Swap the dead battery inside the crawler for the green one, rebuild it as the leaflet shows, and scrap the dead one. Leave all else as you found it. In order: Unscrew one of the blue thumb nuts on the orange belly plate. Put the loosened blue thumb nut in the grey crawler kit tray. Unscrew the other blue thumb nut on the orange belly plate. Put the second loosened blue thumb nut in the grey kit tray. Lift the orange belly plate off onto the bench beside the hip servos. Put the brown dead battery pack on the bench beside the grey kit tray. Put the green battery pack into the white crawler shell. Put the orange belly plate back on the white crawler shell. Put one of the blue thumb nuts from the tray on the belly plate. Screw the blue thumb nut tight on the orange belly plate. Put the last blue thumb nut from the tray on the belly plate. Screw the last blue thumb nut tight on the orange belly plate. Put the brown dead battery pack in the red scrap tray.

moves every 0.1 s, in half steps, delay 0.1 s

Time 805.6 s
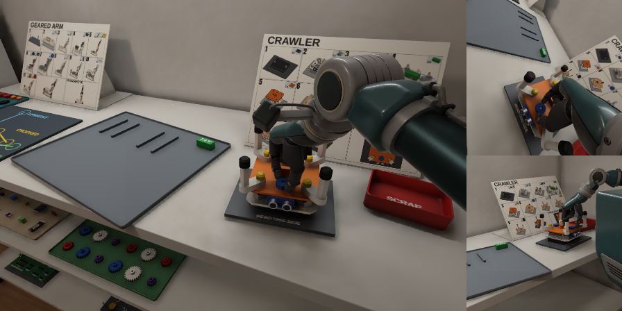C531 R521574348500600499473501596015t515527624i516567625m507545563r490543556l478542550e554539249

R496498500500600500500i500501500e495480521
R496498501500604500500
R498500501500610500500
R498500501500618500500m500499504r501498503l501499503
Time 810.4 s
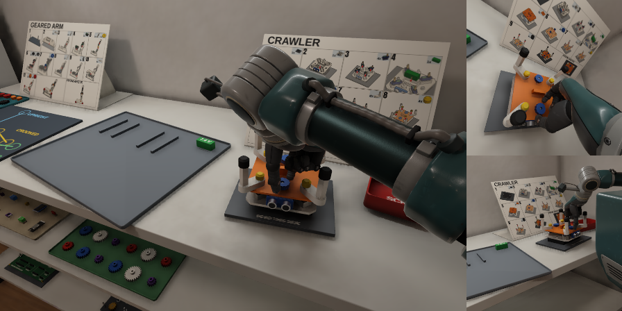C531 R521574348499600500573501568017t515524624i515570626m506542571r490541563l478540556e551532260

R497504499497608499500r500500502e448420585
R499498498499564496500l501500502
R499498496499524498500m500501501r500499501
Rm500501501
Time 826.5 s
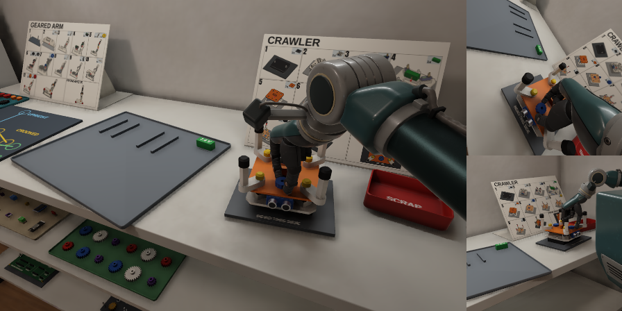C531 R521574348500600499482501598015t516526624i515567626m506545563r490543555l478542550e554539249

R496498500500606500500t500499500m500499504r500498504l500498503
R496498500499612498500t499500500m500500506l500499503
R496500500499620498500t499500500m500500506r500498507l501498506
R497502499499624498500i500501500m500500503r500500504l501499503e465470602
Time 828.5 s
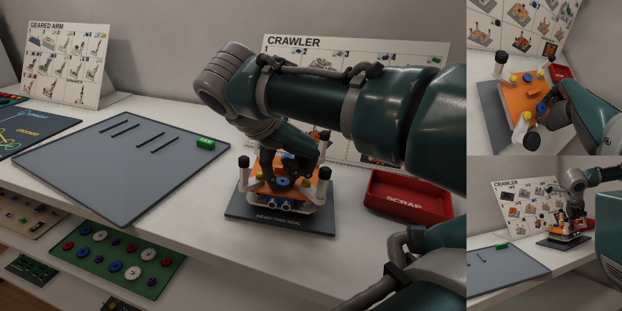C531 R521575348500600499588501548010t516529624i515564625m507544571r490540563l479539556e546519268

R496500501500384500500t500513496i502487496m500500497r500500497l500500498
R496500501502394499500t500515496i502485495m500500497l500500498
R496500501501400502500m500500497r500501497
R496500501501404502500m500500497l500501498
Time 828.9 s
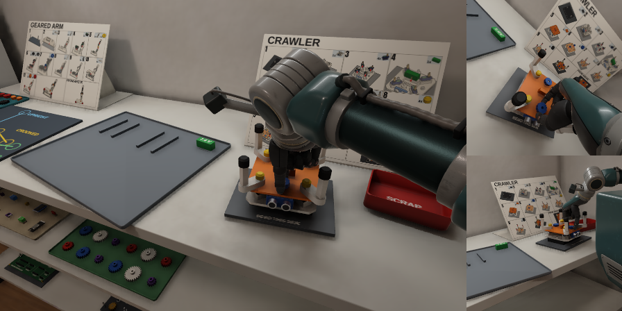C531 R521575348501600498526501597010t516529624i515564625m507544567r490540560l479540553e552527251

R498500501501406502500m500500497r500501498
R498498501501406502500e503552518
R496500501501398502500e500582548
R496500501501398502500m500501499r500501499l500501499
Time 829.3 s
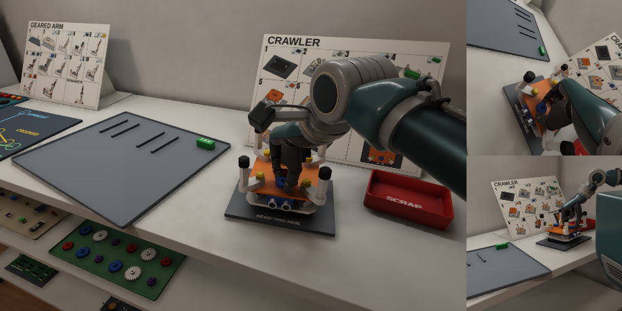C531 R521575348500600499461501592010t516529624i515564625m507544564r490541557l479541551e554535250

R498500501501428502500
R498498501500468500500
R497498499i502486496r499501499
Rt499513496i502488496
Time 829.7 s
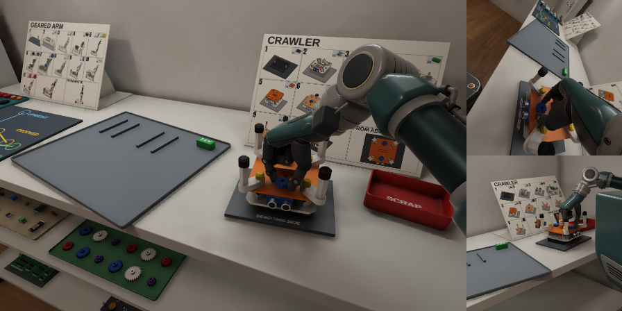C531 R521575349499600499421500562011t516529624i515564625m507545563r490542556l478542551e552545258

Rt499508498i501492498
R497500499499512498500t500503499i501497499r501500500
R497498499499526498500t500499500i500499500
R497498499499556498500t500499500i500501500
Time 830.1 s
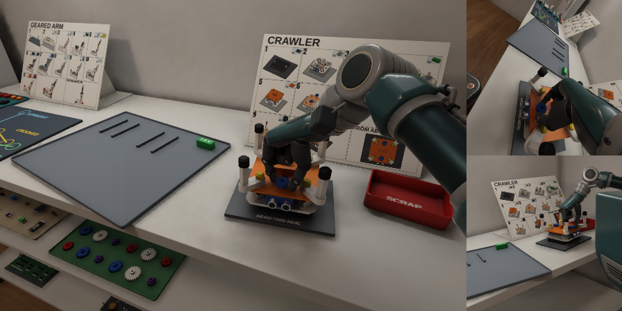C531 R521575349500600499425500566012t516528624i515565625m507545563r490542556l478542550e553544258

R497496499500586500500t501498500i500501500
R495496498502600499500t501498500i500502500
R496494500502602499500t501497500i500503500
R496496500500602500500t500498500
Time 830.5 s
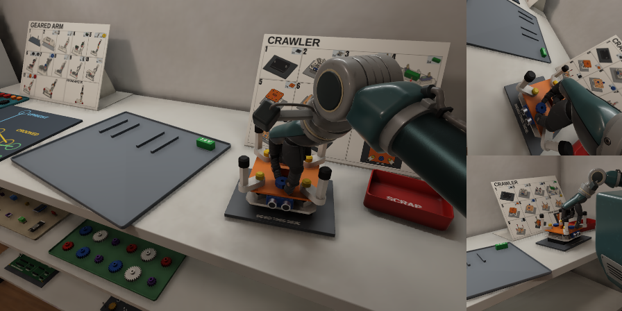C531 R521574348500600499482501598016t516525624i515568625m507545563r491542556l478542550e554539249

R497498499500604500500i500501500m500499503r500498502l500499502
R496500500499608498500t499499500m500499506r499499503l500498505
R496500500499614498500r499499507l500499504
R496500500499622498500i500501500m499500506l501499506
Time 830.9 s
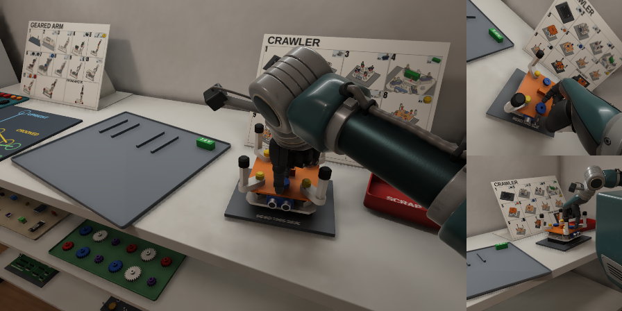C531 R521574348499600499546501589017t516524624i515569625m507544567r490541558l478540554e553535253

R497502499499626498500t499500500m499500502e464472605
R496504500499626498500m500500502r500499503l501499504e450434602
R497502499499592498500m500500502r500500502l500500502e455428570
R499498498497546497500r500500502l500500501
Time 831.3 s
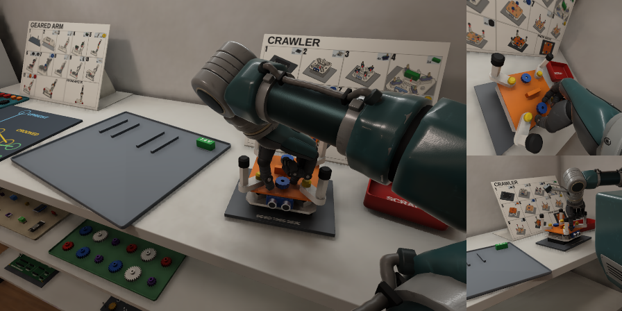C531 R521574348499600501597500524018t515524624i515570625m506544570r490540564l479539559e546527273

Rm500500502
Rm500500502
R496500500500498500500t500501500i500499500m500500502
Rt500505500i500495500e499494498
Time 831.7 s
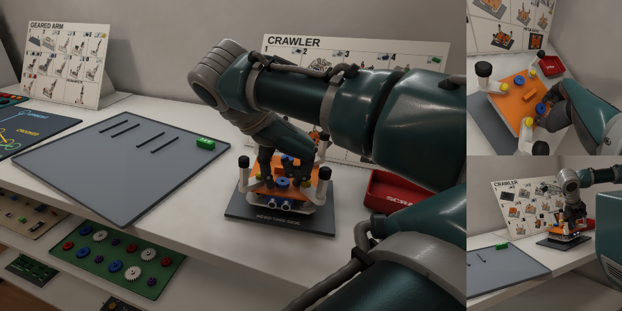C531 R521574348500600499599500513018t515524624i515570625m506543573r490540566l479539559e543522277

R496498500500498500500
R496498500500496500500t500505500i500495500e498484494
R497500499500494500500t500501500i500499500e497480493
R498498501500488500500t500505499i500494499m500500499e501484487
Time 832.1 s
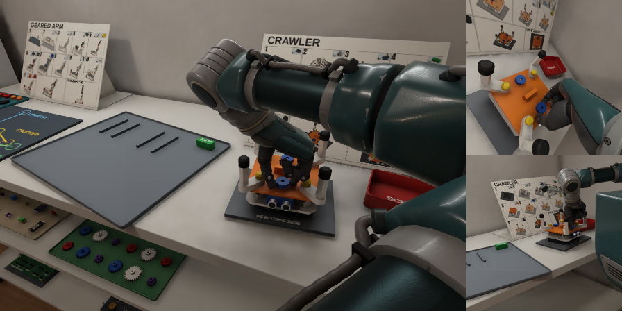C531 R521574348500600499599500516012t515528625i515566626m506543574r490540566l479539559e543520276

R498500501500480500500t501511497i502489497m500500497r500500497l500500497
R498500501500448500500t501515495i502485495
R498500501500410500500m500500497r500500497l501500497
R498500501501386502500t501516495i502485495m500500497r500500497l501501498
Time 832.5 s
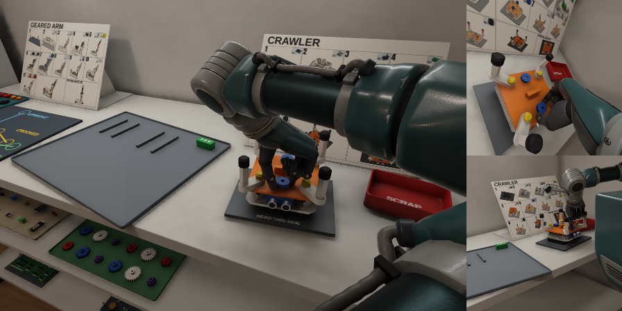C531 R521575348500600499591501541010t515529624i515564625m506544571r490540563l478539557e544518272

R496500501501380502500m500500497l501501498
R496498501500384500500t501515496m500500497r500500497l500500498
R496500501502394499500m500500497r500501497l500500498
R496500501503400501500
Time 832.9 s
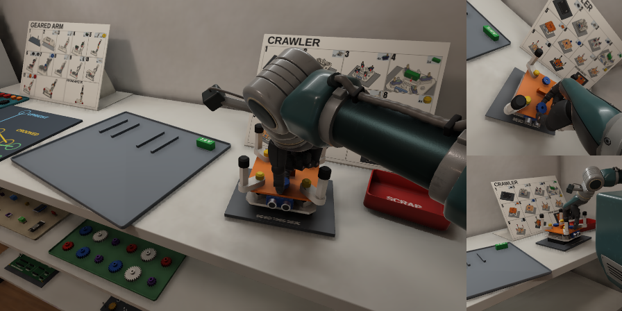C531 R521575348500600498533502595010t516529624i515564625m507544568r490540560l479540554e552526254

R496498501501404502500m500500497r500501497l500501498e509530473
R496500501501406502500
R496500501501404502500e504558520
R496498501500398500500m500501498r500501499l500501499e500586549
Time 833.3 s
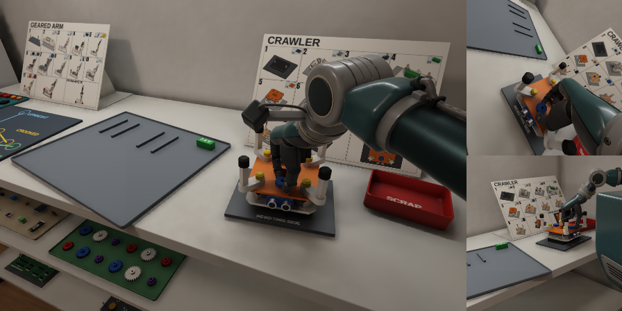C531 R521575348500600499467501594010t515529624i515564625m507544564r490541557l478541552e553532248

R498500501500400500500
R496500500501432502500
hold
hold
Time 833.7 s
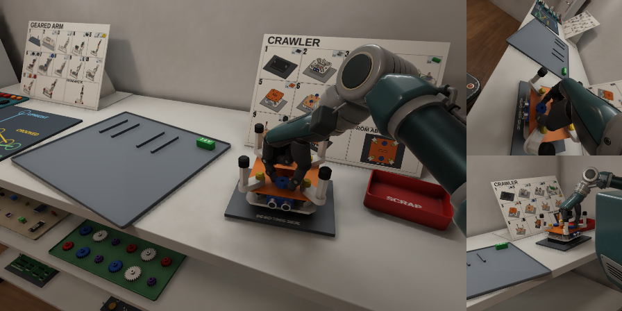C531 R521575349499600500422499562011t516529624i515564625m507545563r490542556l478542551e553544258

hold
R497498499499512498500t500508498i501493498
R498498501499530498500t501500500i500499500
R499498498499560498500t501499500i500501500
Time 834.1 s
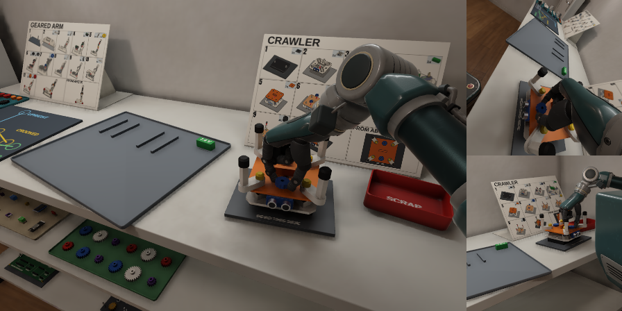C531 R521574349499600499425500566011t515528624i515564625m507545563r490542556l478542551e553544258

R499496498499586498500t501498500i500502500
R497494499502600499500t501498500i500502500
R496494500502602499500t500498500i500502500
R496498500500602500500t500498500
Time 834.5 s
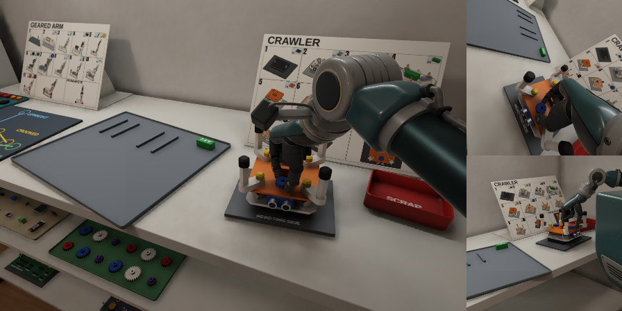C531 R521574348500600499475501597015t516526624i515567625m507545563r490542556l478542551e554541250

R496498500500606500500m500499505r500498503l500500502e495478526
R496498500500610500500t499499500i500501500m500499506r500498506l501498505
R496498500499616498500i500501500m500500507r500500505l500499503
R497500499499622498500i500501500m500500503r500500503l501498505
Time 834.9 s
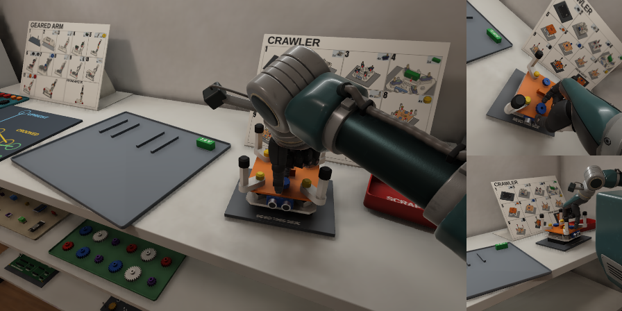C531 R521574348499600499557501582017t515524624i515569625m507544568r490540561l479540555e552534258

R498502501499626498500m500500502r500500502l500499504e463464603
R497504499497624499500m500500502e449426598
R497502499497588497500r500500502e457426565
R497498497499540496500m499500502r500500502
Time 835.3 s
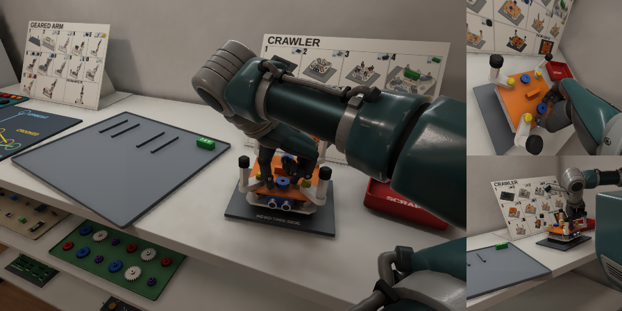C531 R521574348499600500597501522017t515524624i515570625m507544571r490540563l478539559e546527273

R499500496m499500502
Rm500500502r500500502
R498500501498500501500t500501500i500499500m500500502
Rt500505500i500496500e498494501
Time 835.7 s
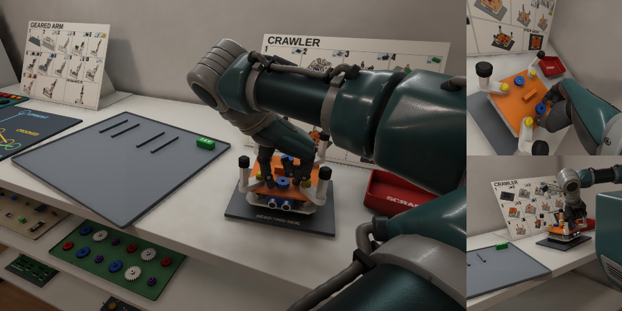C531 R521574348500600500599500514017t515524624i515570625m506543573r490540565l478539559e543522276

Re499486496
R496498500500496500500t500504500i500496500
R497498499500492500500t500499500i500496500e499484492
R498498501500486500500t500504499i500496499e501484487
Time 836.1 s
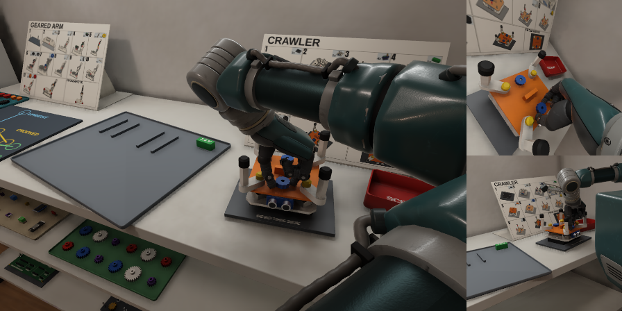C531 R521574348500600499599500516012t515528625i515567625m506543574r490540566l478539559e543520276

R497500499500478500500t501510497i501491497m500500498r500500497l501500498
R496500500500446500500t501517495i502486495m500500497
R496500501500408500500m500500497l501500497
R498498501500408500500m500500497r500500497
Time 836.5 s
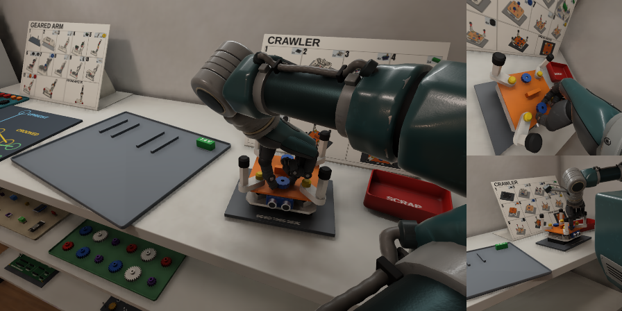C531 R521574348500600499591501542010t516529624i515565625m506544572r491540564l479539557e545518271

R498498501502434499500m500500497l500500498
R496498501502454499500m500500497r499500497l500500498
R496498501500460500500m500500497r499500497l500501498
R498500501501462502500
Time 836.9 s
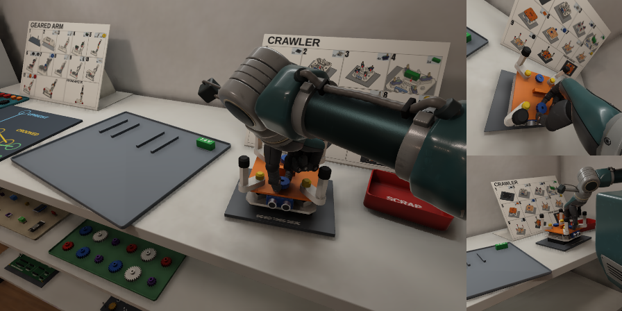C531 R521574348500600499562500579010t516529624i515565625m506544568r490540560l479540555e550523259

R498500501501462502500m500500497r500501497l500501498
R498500501501448502500
R496500501500426500500m500500497l500501498
R498500501500412500500
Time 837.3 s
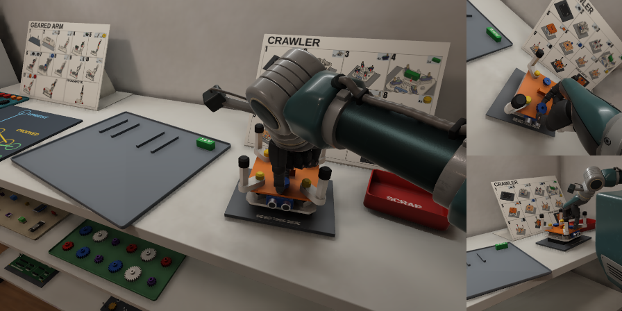C531 R521574348499600499533501595010t515529624i515564625m506544565r490541558l478541552e552527253

R498500501500406500500m500501498r500501499
R498500501500406500500
R499500503502404499500e503550518
R498500501502398499500t500514496r500501499e499578546
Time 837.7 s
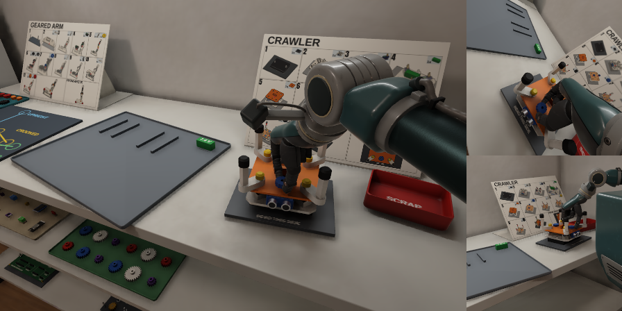C531 R521574348500600499468501595010t516529624i515564625m506545563r490542557l478541551e553533248

R498500501501398502500
R498500501501428502500
R496498501500468500500
R497500499
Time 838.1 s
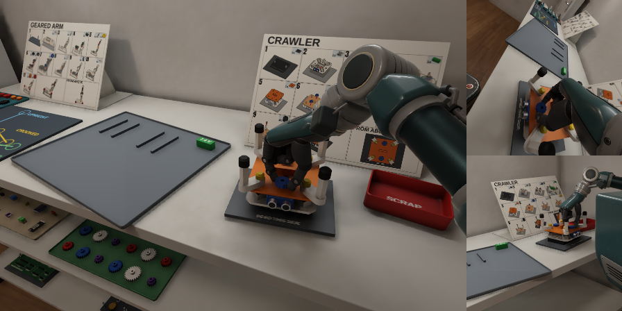C531 R521574349499600500422499562010t517529624i515564624m506545563r490542556l478541551e553544258

R497500499
R497500499499502498500t498512497i502489497
R497498499499512498500t500504499i501496499
R497498499499526498500t500499500i500501500
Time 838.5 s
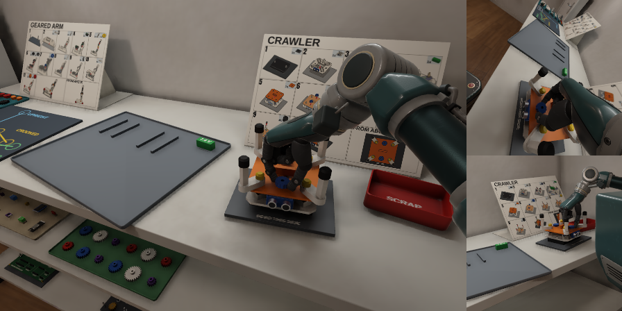C531 R521574349499600500422500563011t516529624i515564625m506545563r490542556l478541551e552545258

R497498499499556498500t501499500
R497496499500584500500t501498500i500501500
R497494497500600500500i500501500
R495494498500602500500i500501500
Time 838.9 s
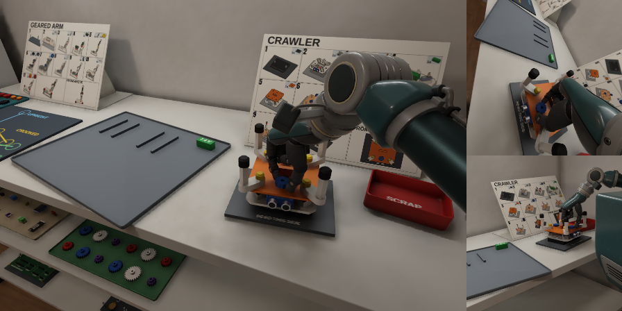C531 R521574348500600499457501590014t517527624i515567625m506545563r490542556l478541551e554542252

R496496500500602500500e499478498
R496498500500604500500
R496500500499608498500
R496498500499616498500
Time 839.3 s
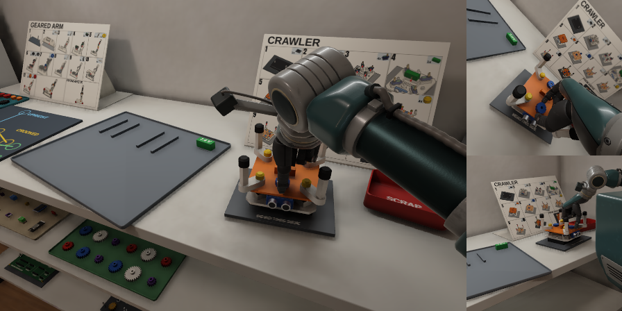C531 R521574348499600499527501596015t517526624i515568625m506545563r490542556l478541551e553537251

R496500501499622498500
R496502500499626498500e463458603
R496504500497626499500t499498500m500499504r500498502l500499502e449418598
R499500498499592496500i500501500m500499506r500498506l500499503e453416566
